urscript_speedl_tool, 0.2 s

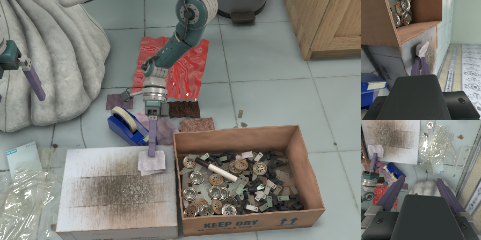R -340 588 449, 0 100 0, -100 0 -6, 80. L -81 848 454, -4 47 -88, -2 -88 -47, 3. Camera 986, 0 84 55, 100 1 0

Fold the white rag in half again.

speedl(in_tool([0.000, 0.000, 0.000, 0.00, 0.00, 0.00]), a=5) # right
rq_move(0) # right
speedl(in_tool([-0.001, 0.016, 0.005, 0.00, 0.00, 0.00]), a=5) # left
rq_move(163) # left
